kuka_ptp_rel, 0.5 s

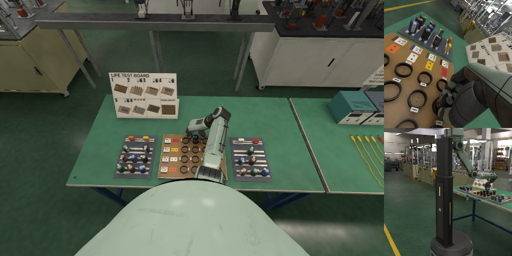R joints 15 27 64 37 -89 -87, 636 -22 64, 0 -1 -100, 30 95 -1, 26, tips 20 32 148, 30 76 150, 8 76 149, -13 52 67. Torso joints 758. Base. Head 0 55. Camera 101 0 928, 57 0 -82, 0 -100 0

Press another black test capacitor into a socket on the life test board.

PTP_REL {A1 0.00, A2 -0.33, A3 0.60, A4 0.01, A5 -0.18, A6 0.13}
GRIP(31.0)
SET_thumb({thumb_x -1.6, thumb_y -31.6, thumb_z 8.6})
SET_index({index_x 2.9, index_y 19.2, index_z 5.5})
SET_middle({middle_x -0.2, middle_y 16.4, middle_z 6.0})
